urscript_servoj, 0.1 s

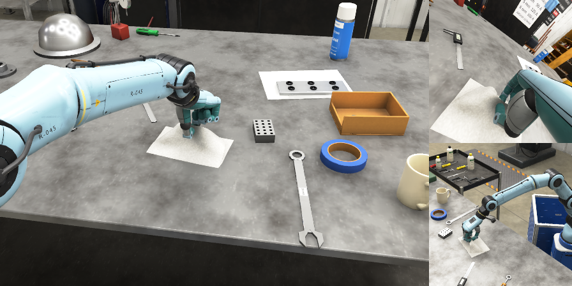R joints 63 28 4 75 6 34 -9, 659 -734 931, 3 -4 -100, 53 -84 5, 0, tips 21 45 128, 23 61 130, 8 52 78, -11 49 69, -25 48 63. Camera -60 -275 1500, 66 -48 -58, -59 -81 0
servoj([1.0994, 0.4954, 0.0669, 1.3009, 0.1099, 0.5892, -0.1613])
rq_move(255)
set_thumb([0.021, 0.045, 0.128])
set_index([0.023, 0.061, 0.130])
set_middle([0.008, 0.052, 0.078])
set_ring([-0.011, 0.049, 0.069])
set_little([-0.025, 0.048, 0.063])

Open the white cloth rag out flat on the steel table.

servoj([1.1045, 0.4029, 0.0759, 1.3789, 0.1228, 0.5575, -0.1776])
set_thumb([0.024, 0.065, 0.115])
set_index([0.027, 0.041, 0.115])
set_middle([0.008, 0.053, 0.075])
set_ring([-0.012, 0.049, 0.067])
set_little([-0.025, 0.048, 0.061])
